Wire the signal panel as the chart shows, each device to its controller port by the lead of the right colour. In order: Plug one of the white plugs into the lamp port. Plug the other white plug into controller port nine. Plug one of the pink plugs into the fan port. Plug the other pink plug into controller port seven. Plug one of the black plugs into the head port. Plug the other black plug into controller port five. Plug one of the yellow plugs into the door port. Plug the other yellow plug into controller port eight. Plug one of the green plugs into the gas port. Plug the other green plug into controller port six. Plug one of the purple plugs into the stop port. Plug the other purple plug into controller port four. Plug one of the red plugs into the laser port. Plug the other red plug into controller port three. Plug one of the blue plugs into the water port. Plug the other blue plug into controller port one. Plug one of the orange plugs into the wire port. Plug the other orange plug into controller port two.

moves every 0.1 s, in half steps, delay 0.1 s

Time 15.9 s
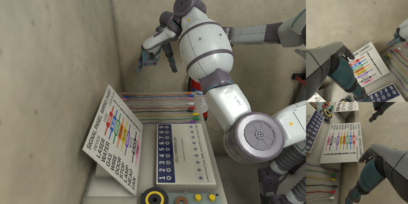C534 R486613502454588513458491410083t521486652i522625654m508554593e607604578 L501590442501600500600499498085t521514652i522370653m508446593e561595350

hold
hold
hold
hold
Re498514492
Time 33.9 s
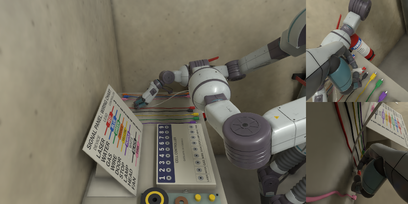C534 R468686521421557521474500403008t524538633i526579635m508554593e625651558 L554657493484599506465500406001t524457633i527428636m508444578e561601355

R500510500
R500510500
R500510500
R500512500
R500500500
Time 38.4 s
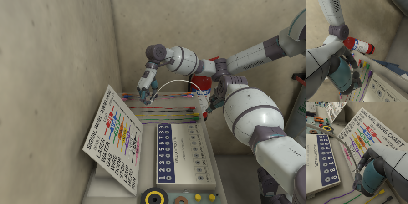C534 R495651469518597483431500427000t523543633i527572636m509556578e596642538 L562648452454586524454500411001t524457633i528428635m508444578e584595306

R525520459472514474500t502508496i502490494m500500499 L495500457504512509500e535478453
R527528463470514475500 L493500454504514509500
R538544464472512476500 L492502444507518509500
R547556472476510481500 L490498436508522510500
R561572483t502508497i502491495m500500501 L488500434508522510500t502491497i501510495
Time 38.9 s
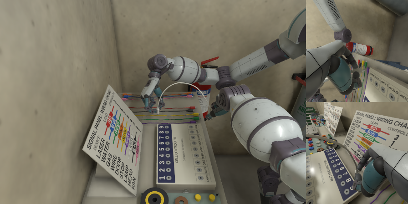C534 R504659458534584458424499436001t523543633i527572636m509556578e604653533 L560647439451580535441500419001t524457633i528428635m508444578e596590292

R561570495495502497500 L490500447507518509500t502489496i501512494
R537540501t501508497 L493502473t502487494i502513492
R511512502 L497500493t503485493i503515491
hold
Lt502489495i502511493
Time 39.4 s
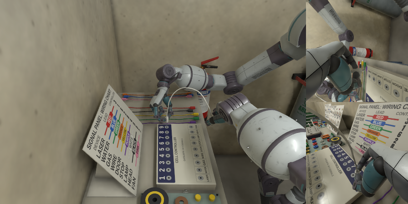C534 R513668458535583455423498436001t523543633i527572636m509556578e614659534 L559647432451577542435500424001t524457633i527428636m508444578e603590287

Lt502493497i502508495
hold
hold
hold
L500500500
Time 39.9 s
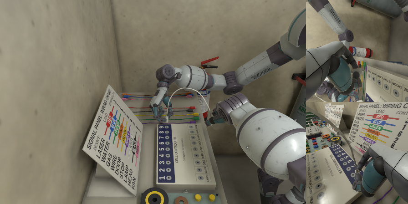C534 R513668457535582456423498436001t523543633i527572636m509556578e613659534 L558647432451577542435500424001t524457633i527428635m508444578e602590287

hold
R500498500
hold
R502506501
R501516503
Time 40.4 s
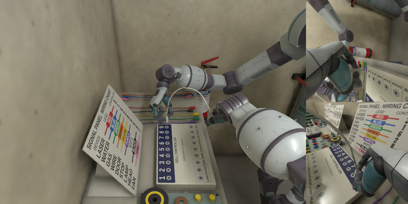C534 R513668458535582456423498436001t523543633i527572636m509556578e614659534 L558647432451577542435500424001t524457633i528428635m508444578e602590287

R502520504499500497500
R502520504498500496500
R501518503
R500516500
R500512500
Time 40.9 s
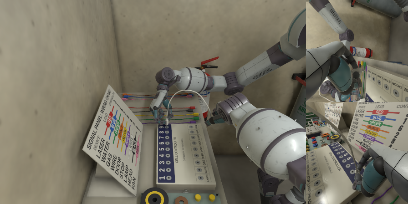C534 R513673458536581455423499436001t523543633i527572636m509556578e615660534 L558647432451577542435500424001t524457633i528428635m508444578e602590287

R500512500
R500510500
R500508500
R500508500
Rt501509496i502489494
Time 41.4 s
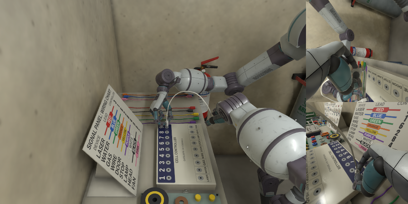C534 R513675458536581455423499436001t523543633i527572636m509556578e615661534 L559647432451577542435500424001t524457633i528428635m508444578e602590287

R501506498t501511495i502487493
R501506498t501513494i502486492
Rt502515493i503484491
R501508498t502517492i503483489
R501510498i504482489
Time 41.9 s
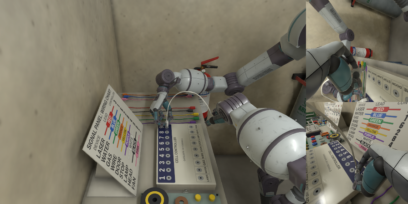C534 R513675458536581455423499436000t523543632i528571636m509556578e615661534 L559647432451577542435500424001t524457633i528428635m508444578e602590287

R501510498t502518492
R499510497i500484490
R500514500 L498500499
R500518500
R500520500
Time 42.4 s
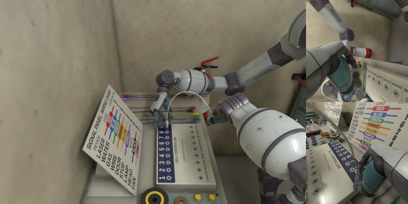C534 R513676458536581455423499436001t522543632i527571635m509556578e616661533 L559647432451577542435500424001t524457633i528428635m508444578e602590287

R501522498
R500518500
R500518500
Rt505518492i504482490
hold
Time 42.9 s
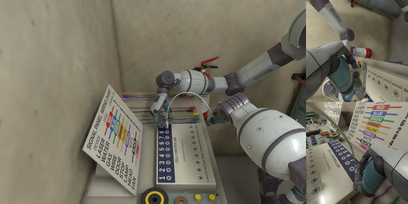C534 R513677458536582455423499436001t522543632i527572635m509556579e616661533 L559647432451577542435500424001t524457633i528428635m508444578e602590287

hold
R500508500t503515493i503485491
R500500500500498500500t501507498i501493497
R500498500t499500500i500499500
Rt500499500i500501500
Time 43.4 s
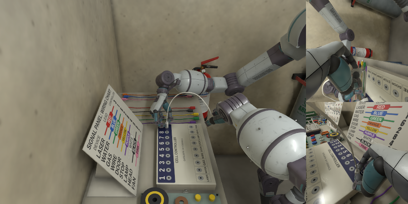C534 R513677458536582455424499435001t523542633i527572636m509556579e616661533 L558647432451577542435500424001t524457633i528428635m508444578e602590287

R500498500t500499500
R500498500t500499500i500501500
R500496500t500497500i500502500
R500492500t500495500i499504499
R500476500t500496500
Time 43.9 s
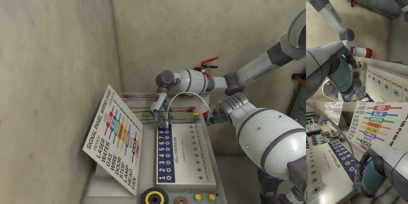C534 R513676458536582455424499436005t522539633i527574636m509556579e616661534 L558647432451577542435500424001t524457633i528428635m508444578e602590287

R500456500t501499500i500504499m500499506 L500502500502500501500
R492442502i500502500m500500507 L499504502509502505500
R481440508502498501500m500500507 L496508502517504510500
R461442519503494502500t501501501m500500507 L492514505522506513500t502491497i501509495
R444446532508490502500m500499506 L487520506527506514500
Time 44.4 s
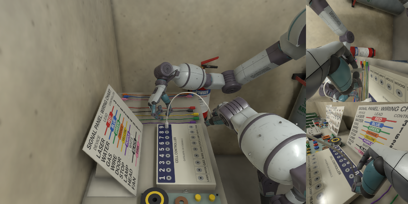C534 R509662460536583457425498434009t523538633i526579635m509555588e608655535 L558648433448569550433504426001t524457633i527428635m508444578e606594285

R433448537509484505500m500499505 L478530510527504514500t502490496i502511494e525552497
R433446537509480505500 L469538512525504513500t502488495i502512493e519560507
R443448524508474507500 L463546515517502510500t503486494i503514492
R455446513507468509500 L457550517t503484493i503516491
R472458504506466506500 L455558517503500502500t503486494i503514492
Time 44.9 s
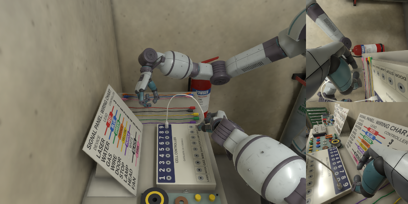C534 R494649468539587470440499420008t524538633i526579635m509554592e589638532 L549657437444555562430510429001t524457633i527428635m508444578e609608288

R482468503504468505500 L455556517t503484493i503516491
R493482500502478504500 L471536510t503485493i503515491
R498494499 Li503516491
L500500500t503483491i504517489
Lt502486494i503514492
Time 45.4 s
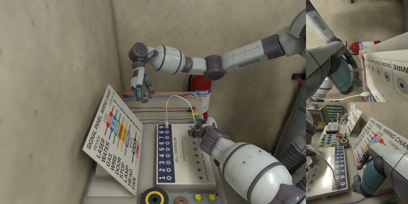C534 R492644469541588478453500412008t524538633i526579635m509554592e582631529 L543665439444554563430511429001t524457633i527428636m508444578e607615292

Lt502490496i502510494m500500499
Lt502493497i502508496
R497504501 L498500499
R497506501 L498500499m500500501
hold
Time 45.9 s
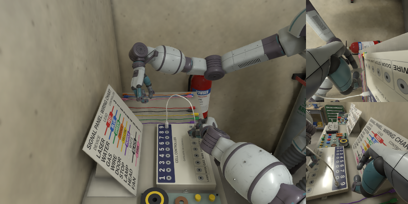C534 R491645469541588478453500412008t524538633i526579635m509554592e582631529 L543665439444554563430510429001t525457633i528428636m508444577e607615292

hold
hold
L499510502498500499500e492496505
L500520504497502498500e490500508
L499524506497502498500e489504510
L500526504e492508509
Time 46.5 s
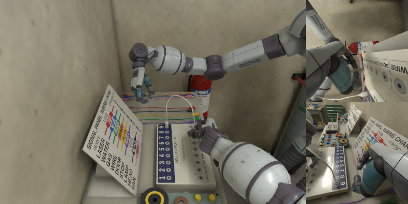C534 R491645469541588478453500412008t524538633i526579635m509554592e582631529 L543667440445555563430510429001t525457633i528428636m508444578e606615293

L500520504498500499500e496506507
L501514503
R500498500 L500512500
L501514498
L500508496
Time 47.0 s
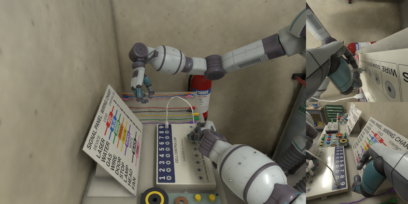C534 R491645469541588478453500412008t524538633i526579635m509554592e582630529 L543672441445556562430510429001t525457633i528428636m508444578e606617295

L499502495
L499504497
L500506500
L499506502t501492497i501509495
L499506502t502490496i502511494
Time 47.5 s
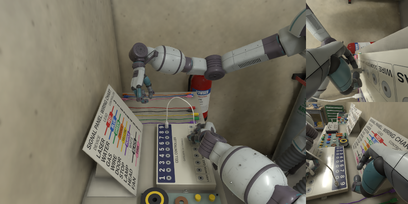C534 R492645469541588478453500412008t524538633i526579635m509554592e582631529 L543673440445556562430510429001t524457633i528428636m508444578e606617295

Lt502488495i502513493
Lt502486494i502514492
Lt503485493i502516491
Lt504483492i504517490
hold
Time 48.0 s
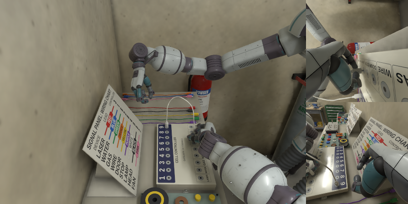C534 R491645469541588478453500412008t524538633i526579635m509554592e582631529 L543673440445556562430510429001t524457633i527428636m508444578e606618295

L499506502
L499510502
L499512502
L497514501
L496516502
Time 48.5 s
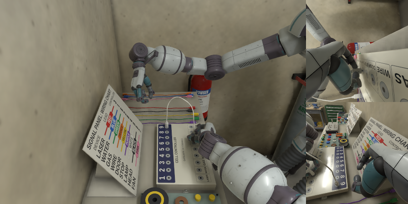C534 R492645469541588478453500412008t524538633i526579635m509554592e582631529 L543674440445556562430510429001t523457633i527428636m508444578e606618295

L497518501
L497520501
L497518501
L499516502
hold
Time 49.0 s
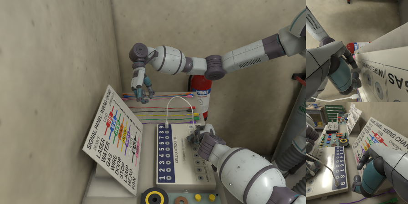C534 R492645469541588478453500412008t524538633i526579635m509554592e582631529 L542676440445556562430510429001t523457633i527428636m508444578e606620296

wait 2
L497506501t504487494i503514492
L497504501t501496498i501505498
L497502501t500501500i499500500
Li500499500
L499500502t500501500i500499500
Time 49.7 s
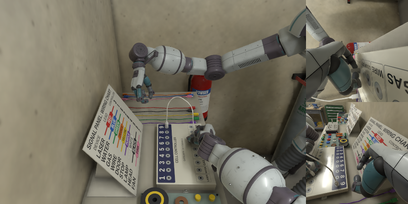C534 R491645469541588478453500412008t524538633i526579635m509554592e582631529 L542676440445556562430510429003t522458633i527426636m508444578e607620296

Lt500501500i500499500
L500498500t500503500i499497500
R499500502 L500494500t500505500i499496499
R495496504502500504500 L502472501t500504500m500500501e492478493
R490488508505500510500 L504448500t501501501i500498500m500501506e488462488
R487482511507498516500 L520430498495500497500m500502509
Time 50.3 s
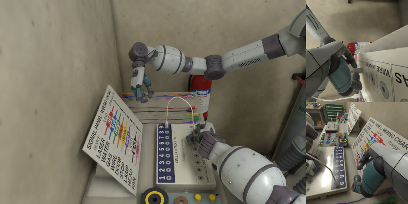C534 R490644470538590479453500412008t524538633i526579635m509554592e582630529 L542670441445556562430510429009t523463633i526422635m508444580e605616294

R483482513507498516500 L543430495490502494500m500502509
R483482513507498516500 L564438494480502490500m500500507e489436479
R483480513507498516500 L578450491470502487500t501500500m500500505e482436487
R483480513508498519500 L574458493466502482500
R482480515508498519500 L561464495467502478500m500500502
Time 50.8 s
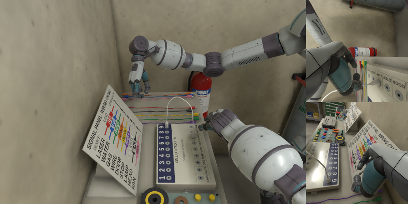C534 R485639473525596486455498411008t524538633i526579635m509554592e581627532 L558656438451572550430502429008t524462633i526422636m508446592e601599290

R480476518508498521500 L544470505469500474500
R478476517508498521500 L527476516471496471500
R475476518508498521500 L518478532474490470500
R478476517508498521500 L514478543475486471500
R478476517508498521500 L512482554476482474500e425470574
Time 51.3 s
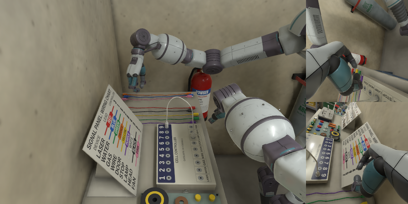C534 R479634477509599493457497410008t524538633i526579635m509554592e581624534 L567650441467589530434501425008t524462633i526422636m508446593e591592297

R480476518508498521500 L511484560479480473500e428470581
R481476516507498520500 L510484564480478474500
R482478515507498520500 L510486569483476474500
R480480514507498520500 L508490572485476475500
R481478516507498520500 L505492573486476473500
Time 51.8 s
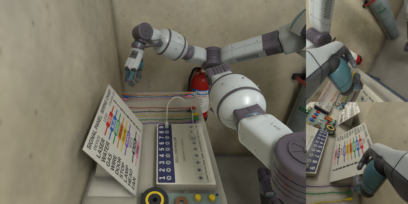C534 R473628482491600499459496409008t524538633i526579635m509554592e581622538 L570647457486599509450500414008t524462633i526422636m508446593e573586318

R481478516507498520500 L503492572488476474500e458492582
R481478516507500520500 L503494572489474472500e463492578
R479476515507500520500 L502494574490476473500
R481478516507498520500 L501500573491478472500
R479476515508498521500 L489510568492478470500
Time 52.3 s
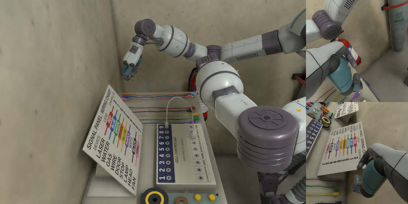C534 R467622486473596505461494408008t524538633i526579635m509554592e582621541 L572645475510599497469500405008t524462633i526422636m508446593e562584339

R479476515507498520500 L479524562493480468500
R479478515506500522500 L464544560493480468500e493544563
R481478516506500522500 L451560559495480469500e497554563
R484480516507500520500 L442570558497480470500e502562567
R483484513506498517500 L437578558499482471500e506570569
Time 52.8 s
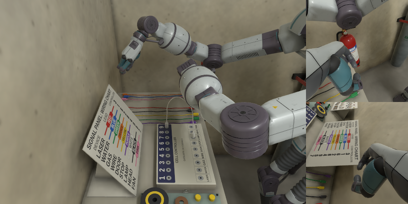C534 R461615491454588511464493407008t524538633i526579635m509554592e584620544 L563656493542590495489500401008t524462633i526422636m508446593e559598361

R485484510504498516500 L436576560498484476500
R488486509504500512500 L439576564499488478500
R493492508502500508500 L447568573500492484500
R498496503 L454560584501494487500e516540617
L464550595500496488500e519526632
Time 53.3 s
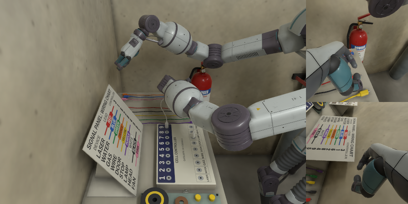C534 R458612493446583513465492407008t524538633i526579635m509554592e584620545 L549674511560580499498500400008t524462633i526422636m508446593e562613386

L470540601500498493500e527516646
L477534605500500496500e535506652
L482526601
L490518567
L495506527
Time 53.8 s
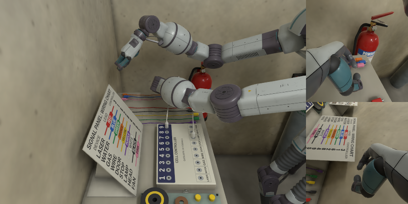C534 R458612494446583512465492407008t524538633i526579635m509554592e584620545 L545682535566575499499500400008t524462633i526422636m508446593e571615423

hold
hold
L499500497500500500500
hold
R501498505
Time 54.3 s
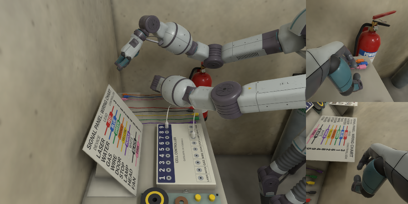C534 R458612493446583512465492407008t524538633i526579635m509554592e584620545 L544682535565576499499500400008t524462633i526422636m508446593e571615423

hold
R502498501
hold
hold
hold
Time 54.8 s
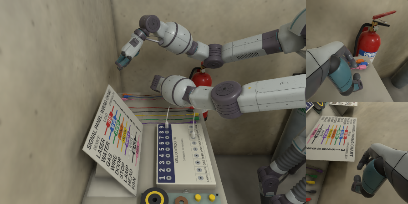C534 R458611493446583512465492407008t524538633i526579635m509554592e585620545 L544682535565576499499500400008t524462633i526422636m508446593e571615423

L503504511503500502500
L507506520507500504500
L509508524509500505500
L508510521508500507500
L510518515508500507500
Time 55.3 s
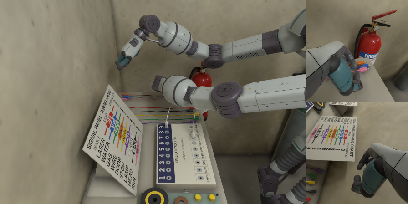C534 R458611494446583512465492407008t524538633i526579635m509554592e585620545 L545683539562578503498505400008t524462633i526422636m508446593e572616425

L509522508503500507500
L507522500501500505500
L508518495
L507514485499500502500
L504506477496500500500
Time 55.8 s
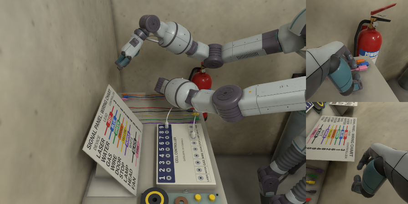C534 R458612494446583512465491407008t524538633i526579635m509554592e585620545 L547689539559581504498506400008t524462633i526422636m508446593e573620422

L503500476496500500500e485494470
L503500476496500500500e487494471
L501500475497500498500e490498473
L503500476
L502502478498500496500
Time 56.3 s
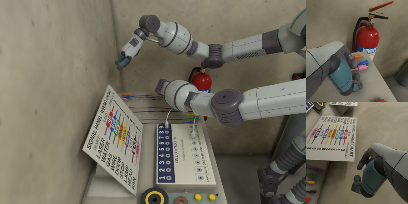C534 R458611494446583512465491407008t524538633i526579635m509554592e585620545 L548688533559581502498503400008t524462633i526421636m508446593e570619416

L502500480
L501500482498500496500
L500502484i500501499
L499502490499500497500
hold
